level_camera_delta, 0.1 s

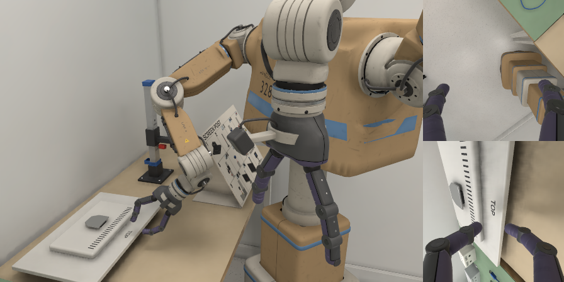R -225 601 890, -74 67 -4, 66 72 -22, 32, tips 0 -25 146, 0 24 146. L 95 263 392, 0 100 0, -45 0 89, 126, tips 0 75 146, 0 -74 147. Base. Camera 1447, -1 36 93, 100 3 0

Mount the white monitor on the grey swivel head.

R502525498503498509501t500500500i500501500 L500500500500500500500 B500500500
